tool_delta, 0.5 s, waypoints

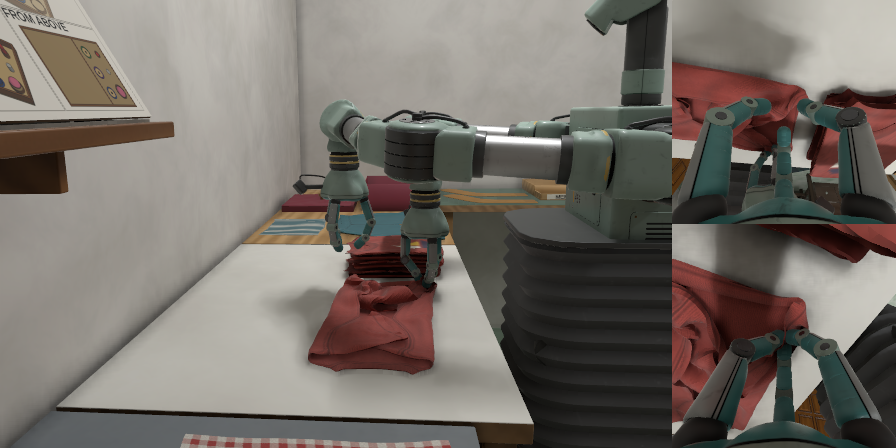R 172 339 1118, 0 100 0, 96 0 -29, 0, tips 0 -6 148, 7 5 148, -8 5 148. L 13 264 1137, -1 100 0, -53 -1 85, 35, tips 0 26 147, 22 -13 146, -22 -13 146. Base. Camera 368, 0 20 98, 100 2 0

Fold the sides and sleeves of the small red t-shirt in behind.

R509511481500499512531t500525483i469481474m529482475 L480487513500500457501t500500500i500500500m500500500 B500500500
